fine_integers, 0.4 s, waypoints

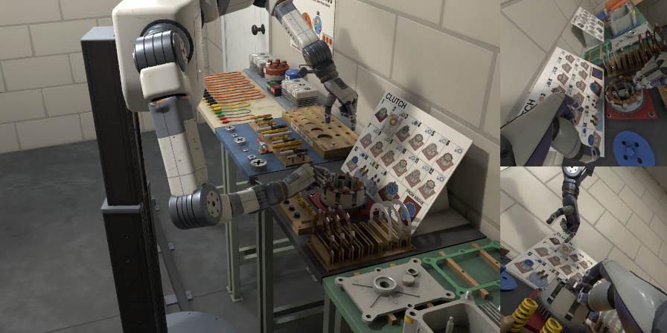R 470 -2 946, 81 30 -50, 46 20 87, 0, tips 15 40 125, 23 54 125, 6 54 124, -10 42 56, -22 42 51. L 531 172 1062, 0 0 -100, -76 64 0, 50, tips 15 -2 125, 15 -92 126, 7 -43 74, -10 -41 66, -22 -39 59. Base. Camera 291 -1412 1746, -2 89 -46, 100 1 -2
47009,-165,94638,12944,19090,10867,0,1485,3956,12499,2341,5423,12475,588,5374,12438,-976,4221,5590,-2199,4175,5129,53105,17241,106246,-13225,28452,-28,5022,1535,-231,12473,1500,-9162,12560,663,-4345,7373,-1012,-4057,6625,-2155,-3877,5945,0,0,0

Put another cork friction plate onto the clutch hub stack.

46798,-264,93833,13293,19296,10570,412,1474,3637,12433,2357,5753,12437,612,5705,12416,-974,4136,5588,-2167,4175,5126,53117,17249,106230,-13227,28455,-26,5057,1476,-166,12474,1534,-9219,12556,664,-4372,7310,-1016,-4072,6590,-2129,-3871,5947,-2,-2,0
